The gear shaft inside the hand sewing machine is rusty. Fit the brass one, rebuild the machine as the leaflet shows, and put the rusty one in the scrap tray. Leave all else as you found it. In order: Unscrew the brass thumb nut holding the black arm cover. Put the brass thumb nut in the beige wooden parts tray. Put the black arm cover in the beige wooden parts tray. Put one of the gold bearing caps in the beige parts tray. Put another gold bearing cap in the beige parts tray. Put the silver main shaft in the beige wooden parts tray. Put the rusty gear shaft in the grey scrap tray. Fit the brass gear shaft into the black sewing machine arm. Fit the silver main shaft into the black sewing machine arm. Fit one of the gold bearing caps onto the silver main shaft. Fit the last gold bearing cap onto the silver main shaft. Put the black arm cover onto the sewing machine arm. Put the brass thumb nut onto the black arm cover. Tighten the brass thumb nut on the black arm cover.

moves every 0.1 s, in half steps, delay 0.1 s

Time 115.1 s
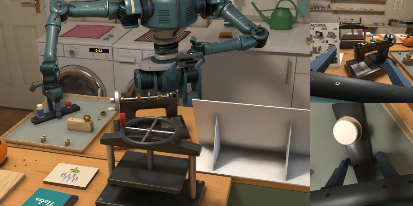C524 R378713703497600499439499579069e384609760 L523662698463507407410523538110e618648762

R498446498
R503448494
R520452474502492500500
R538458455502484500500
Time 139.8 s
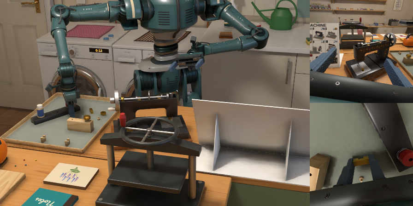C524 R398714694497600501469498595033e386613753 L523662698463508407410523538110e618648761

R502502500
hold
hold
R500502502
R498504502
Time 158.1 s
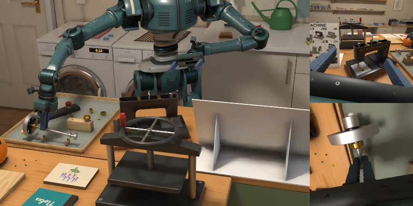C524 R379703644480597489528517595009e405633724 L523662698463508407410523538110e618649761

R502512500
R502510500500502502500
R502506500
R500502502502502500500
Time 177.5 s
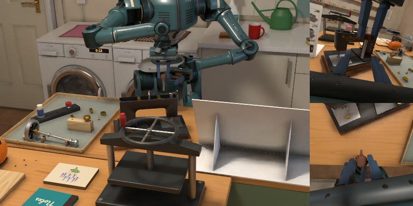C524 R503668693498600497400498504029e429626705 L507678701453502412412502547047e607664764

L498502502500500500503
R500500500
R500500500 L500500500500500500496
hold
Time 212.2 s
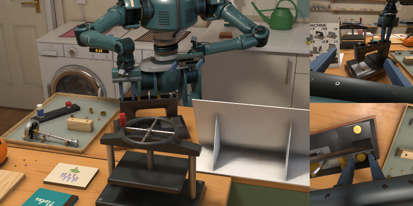C524 R467674649498600497401498490033e420625709 L523662698463507407410523538110e618646760

R498468500
R492472501500506500500
R475480505500518500500
R457486506502530500503
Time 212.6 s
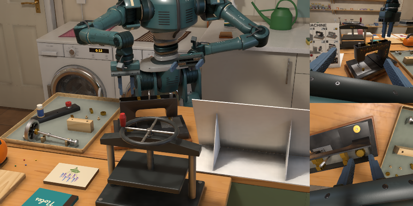C524 R466667650498600497400498493033e420623709 L523662698463507407410523538110e618646760

R449488507500534500500
R449490507500534500496
R450494509500536500500
R452496510500536500500
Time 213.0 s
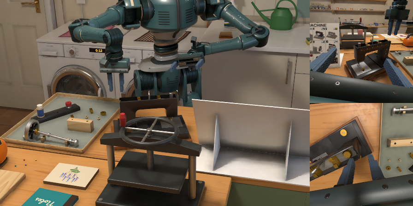C524 R455665651498600498402498518032e414621713 L523662698463507407410523538110e618646760

R453502506500536500500
R452508500500536500500
R450512495500536500500
R452510496500534500503
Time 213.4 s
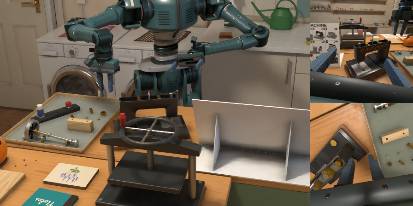C524 R444666652497600498410498544032e409621718 L523662698463507407410523538110e618646760

R452508498500534500500
R454508498500534500494
R456508498500536500500
R456508498500536500500
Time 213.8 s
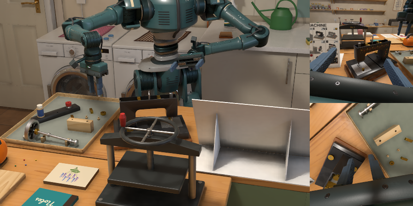C524 R434668651497600499425498566029e405621721 L523662698463507407410523538110e618646760

R454510498500536500500
R452510498500536500500
R452510498500534500500
R454512498500534500500
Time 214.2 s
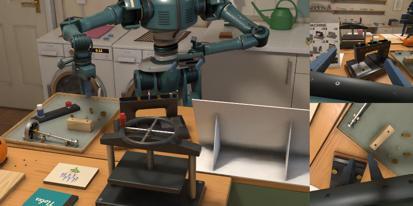C524 R425669651497600500442498582029e403621723 L523662698463507407410523538110e618646760

R454512498500536500503
R454510496500536500500
R452510496500534502497
R452516496497534504494
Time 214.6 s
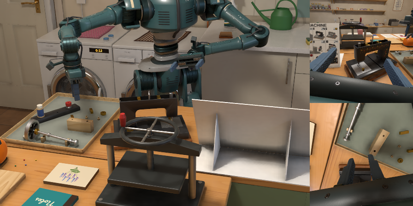C524 R413672650497600501469498595032e402622725 L523662698463507407410523538110e618646760

R450526495493534505500
R446532493491532507500
R443536490489532509500
R443540490489532509500
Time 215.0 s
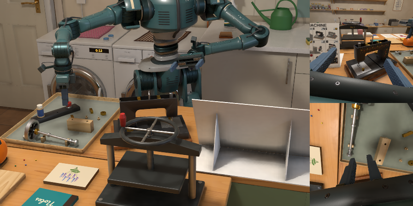C524 R402678649493600497493502600026e400622727 L523662698463507407410523538110e618646760

R440540494489532509500
R440540496488532511497
R444540497488532511507
R448540493489530509500
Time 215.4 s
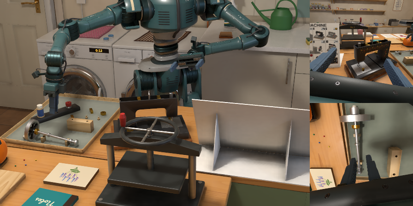C524 R389686648485599492517511598023e399624728 L523662698463507407410523538110e618646760

R463540493493522505500
R476540495496512503500
R489534494
R492530497
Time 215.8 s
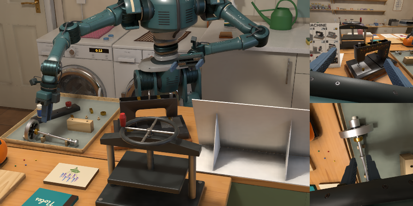C524 R382694647480598490530516594023e400627727 L523662698463507407410523538110e618646760

R497524496
R499518496
R500510498
hold
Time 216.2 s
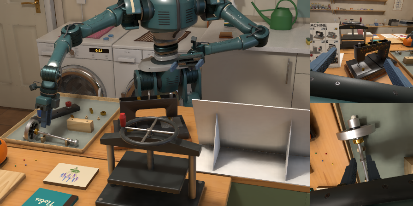C524 R381700646480597489530517594023e402629726 L523662698463507407410523538110e618646760

R500500500
hold
hold
R500504498
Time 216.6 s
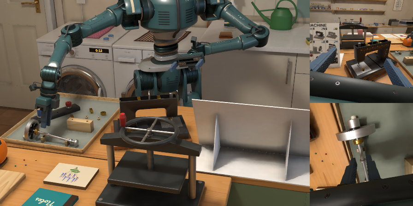C524 R381700646480597489530517594023e402630726 L523662698463507407410523538110e618646760

R500508498500500500503
R498514498
R498516498500500500496
R496518497
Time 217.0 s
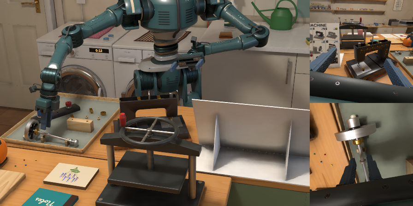C524 R381702645480597489530516594026e403630725 L523662698463507407410523538110e618646760

R496518497500500500496
R496518497
R498518498
R496516497
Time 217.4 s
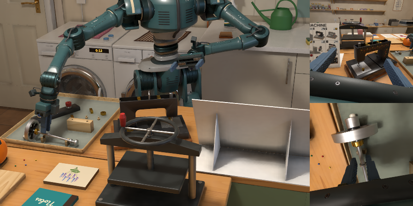C524 R380706645480597489530516594021e405632723 L523662698463507407410523538110e618646760

R496514499
R498510500500500500503
R500506500
R502504500500500500497
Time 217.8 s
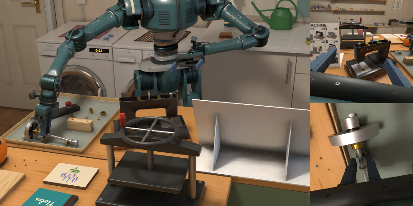C524 R380708645480597489530516594023e407634722 L523662698463507407410523538110e618646760

hold
R500500500
hold
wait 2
R500500500500500500481
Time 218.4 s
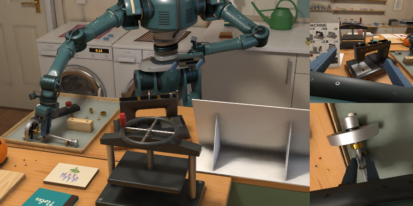C524 R380709645480597489530516594020e407634722 L523662698463507407410523538110e618646760

hold
hold
hold
hold
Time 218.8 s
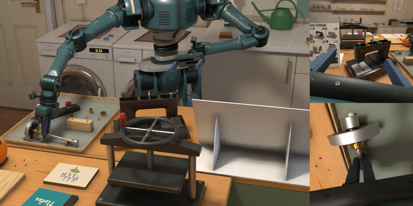C524 R380709645480597489530516594009e407634722 L523662698463507407410523538110e618646760

hold
R500496500
R500494500
R500490500
R500484500
R500482500
R498482500
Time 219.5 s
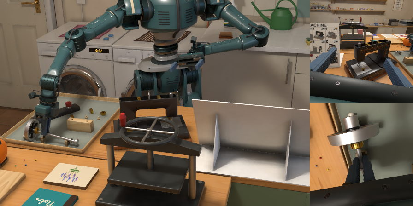C524 R380708645480597490530516594009e407634722 L523662698463507407410523538110e618646760

R498486500
hold
hold
hold
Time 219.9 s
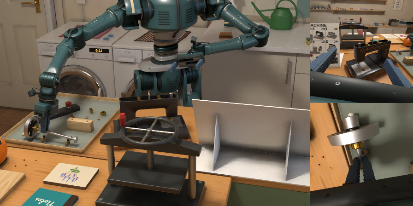C524 R379705645480597490530516594009e406633723 L523662698463507407410523538110e618646760

R502486500500500502500
R502474500
R502462502
R504452503500500500500
R516444500501500496500
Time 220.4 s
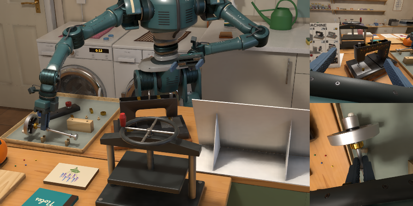C524 R380701645480597490530516594009e404631724 L523662698463507407410523538110e618646760

R528438500501498494500
R536434501501498494500
R534434503501498496500
R532436500501498494500
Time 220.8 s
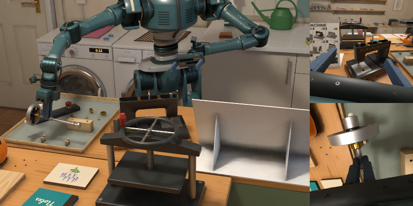C524 R385689645483598490530515594009e401626726 L523662698463507407410523538110e618646760

R530436500501498494500
R533434498503498494500
R537436497503496494500
R551450499503494494500
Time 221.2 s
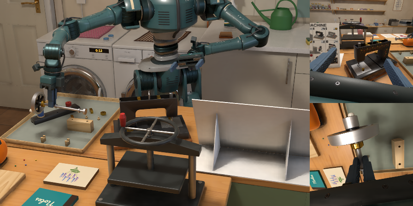C524 R392675645488599491529513595009e400622727 L523662698463507407410523538110e618646760

R564466503504490497500
R568474505506488499500
R566476505506488497500
R564474505506490497500
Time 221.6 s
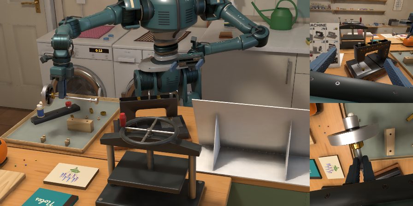C524 R404667645491599493523509597009e401621725 L523662698463507407410523538110e618646760

R564474505506490497500
R566472505504488497500
R566472505504488497500
R566474505506488497500e519490480
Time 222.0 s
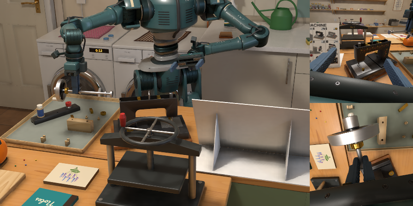C524 R418663646494600497515504599009e404620722 L523662698463507407410523538110e618646760

R564478505506490497500
R564478505506490497500
R564478505504490497500
R562486506502490498500
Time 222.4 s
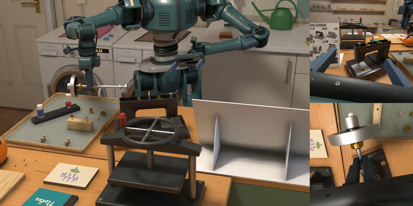C524 R432658646497600501508499600009e409619717 L523662698463507407410523538110e618646760

R557496508500492500500
R558498506500492500500
R558498504500494500500
R558498504500494500500
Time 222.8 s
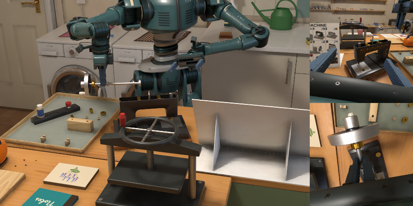C524 R444657648498600502501498600009e413619714 L523662698463507407410523538110e618646760

R556500505500492500500
R556502507500492500500
R556502507500492500500
R557500508500492500500
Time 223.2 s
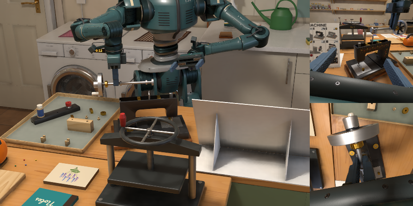C524 R457657648498600502496498600009e417620711 L523662698463507407410523538110e618646760

R556500505500492502500
R544504504
R530508502500496500500
R516516502
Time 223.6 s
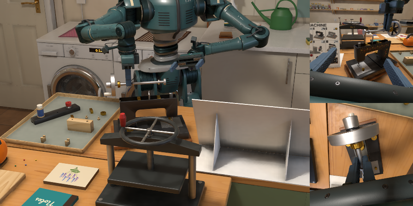C524 R467658649497600502491498600009e423621707 L523662698463507407410523538110e618646760

R506520501
R500520502
R500518500
R500514500
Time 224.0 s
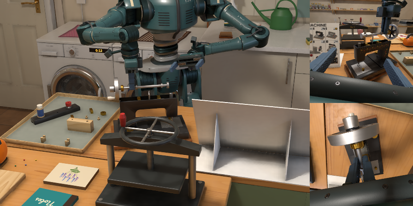C524 R470663650497600502489498599009e424623707 L523662698463507407410523538110e618646760

R500508500
hold
hold
hold
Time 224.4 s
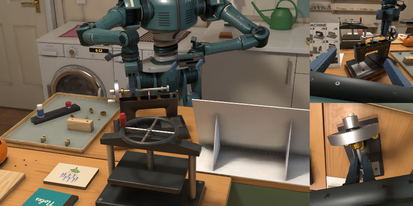C524 R470666650497600502490498599009e424624707 L523662698463507407410523538110e618646760

hold
R500502500
R500506500
R500510502
R500508502
hold
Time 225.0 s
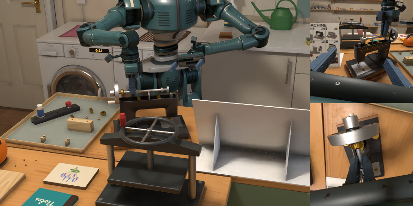C524 R470667650498600502490498599009e423624707 L523662698463507407410523538110e618646760

R500498500
hold
hold
R500502500
R500506500
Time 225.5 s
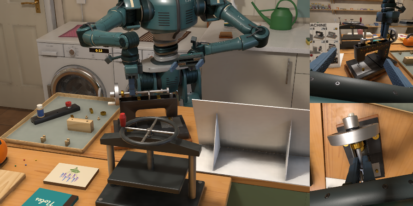C524 R470668650497600502490498599009e423625708 L523662698463507407410523538110e618646760

R500508500
R502508500
R502506500
R500504502
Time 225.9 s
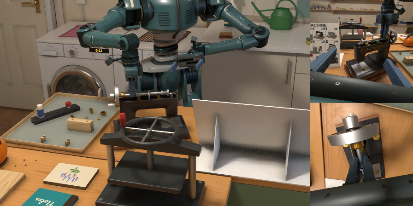C524 R470671649497600502490498599009e423626708 L523662698463507407410523538110e618646760

R500502502
R500502502
R500502502
R500502500
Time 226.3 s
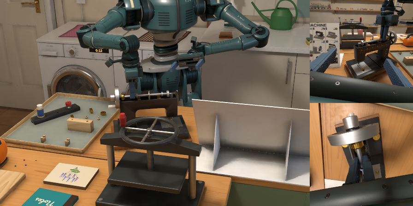C524 R471672650498600502490498599009e423626708 L523662698463507407410523538110e618646760

hold
hold
hold
R502498502
R502500502
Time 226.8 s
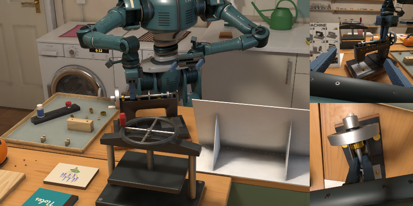C524 R471673650497600502490498599009e423626708 L523662698463507407410523538110e618646760

R500502500
R500502500
R500504500
R498506500
R498508500
R498510500
R498512500
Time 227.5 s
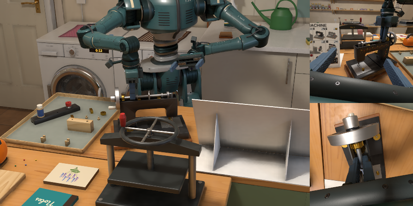C524 R471673650498600501490498599009e423627708 L523662698463507407410523538110e619646760

R498514500
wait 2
R498508500
R498504500
R498498500
R500494500
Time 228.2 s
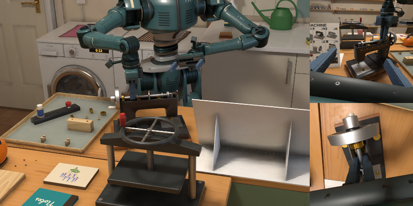C524 R471673650498600502490498599009e423627708 L523662698463507407410523538110e618646760

R498492500
R496492499
hold
hold
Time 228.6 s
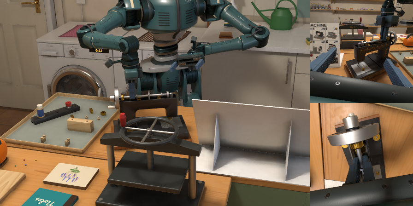C524 R470672650497600502490498599009e423626708 L523662698463507407410523538110e618646760

hold
R502498502
R502502502
R500504500
R500504500
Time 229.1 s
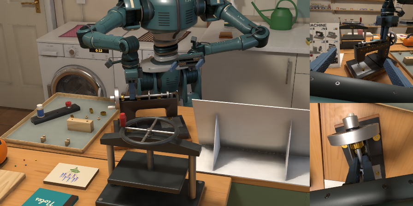C524 R470673650497600502490498599009e423626708 L523662698463507407410523538110e618646760

hold
R500500502
hold
R500498500
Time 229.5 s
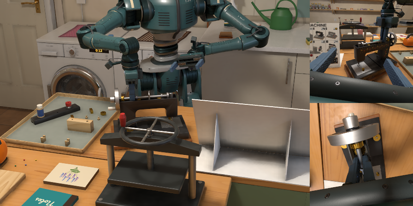C524 R470674650497600502490498599009e423627708 L523662698463507407410523538110e618646760

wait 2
R500498500
hold
R500502500
R500502500
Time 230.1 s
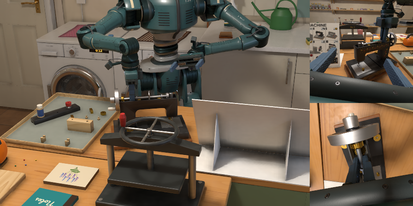C524 R470674650497600502490498599009e423627708 L523662698463507407410523538110e618646760

R500502500
hold
R500502500
hold
hold
R500500500
R500498500
R500496500
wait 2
R500500500500500500515
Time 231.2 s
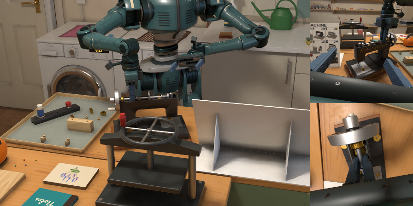C524 R470675650497600502490498599009e423627708 L523662698463507407410523538110e618646760

R500500500500500500504
hold
hold
hold
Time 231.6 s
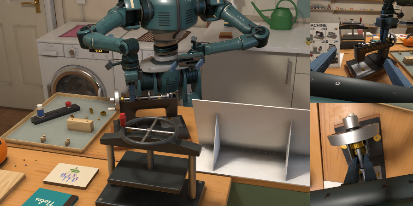C524 R470675650497600502490498599013e423627708 L523662698463507407410523538110e619646760

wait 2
R500496500
R500490500
R500482500
R500478500
R498478500
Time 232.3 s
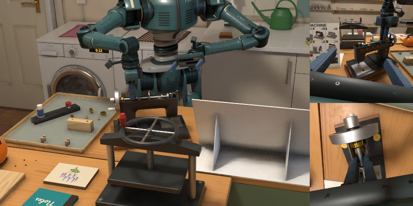C524 R470673650497600502490498599013e423626708 L523662698463507407410523538110e618646760

R500478500500500500511
R500474500
R502472500500500500514
R500476500
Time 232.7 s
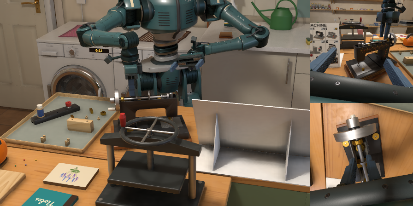C524 R470667649498600502490498599024e423624708 L523662698463507407410523538110e618646760

R498482502
R498490502
hold
hold
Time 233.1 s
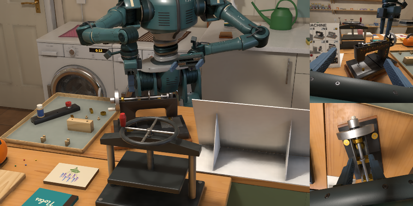C524 R470663650497600502490498599033e423623707 L523662698463507407410523538110e618646760

R502498518500500500503
R502496543500498500511
R501492565500496500500
R498490578500496500504
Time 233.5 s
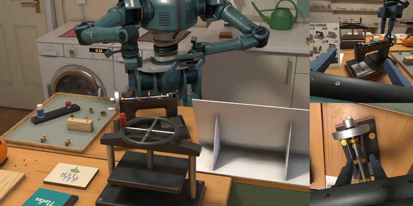C524 R470663654497600502489498599042e421623709 L523662698463507407410523538110e618646760

R480500572500494500500
R458512557500494500500
R440524542502494500500
R431532535502494500500
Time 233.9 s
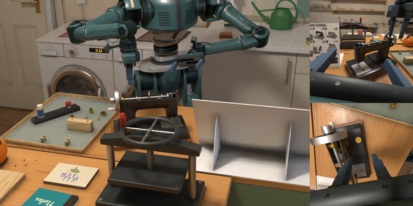C524 R466663669497600501485499599046e410623717 L523662698463507407410523538110e619646760

R423534534502492500500
R420534538500492500500
R422534538500494500500
R424534538502494500500
